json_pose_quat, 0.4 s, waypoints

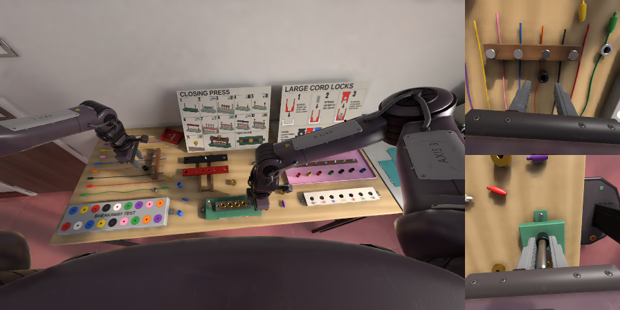R 325 -101 55, 0 0 -100, -100 -5 0, 21. L 518 411 69, 0 0 -100, -100 -6 0, 38. Base. Head -2 56. Camera 127 0 695, 55 -2 -83, -3 -100 0
{"right": {"position": [0.325, -0.101, 0.055], "rotation": [0.001, 0.725, -0.689, 0.000], "gripper": 0.021}, "left": {"position": [0.518, 0.411, 0.069], "rotation": [0.001, 0.729, -0.685, 0.001], "gripper": 0.038}, "base": [0.000, 0.000, 0.000], "head": [-0.028, 0.981]}

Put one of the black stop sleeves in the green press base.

{"right": {"position": [0.324, -0.101, 0.050], "gripper": 0.034}, "head": [-0.030, 0.981]}
